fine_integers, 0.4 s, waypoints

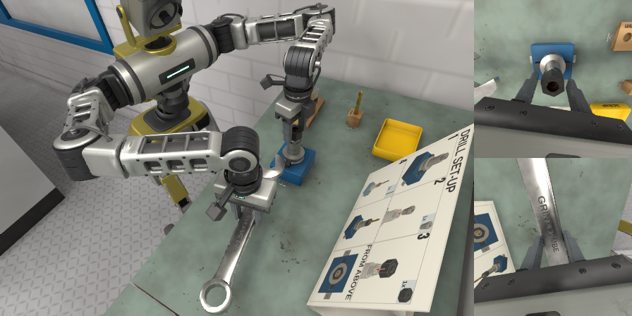R 536 -135 150, 0 -1 -100, -90 -45 0, 37. L 436 130 152, -1 0 -100, -5 100 0, 51. Base. Camera 807 -340 713, -55 39 -74, 66 74 -9
53644,-13544,15022,26676,-16530,87,3745,43563,13049,15225,825,-31354,-46,5080,0,0,0

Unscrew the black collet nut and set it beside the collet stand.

53613,-13504,15283,26579,-16696,-16,2746,43517,13093,15225,-8528,-30248,7,5080,-1,-2,-2
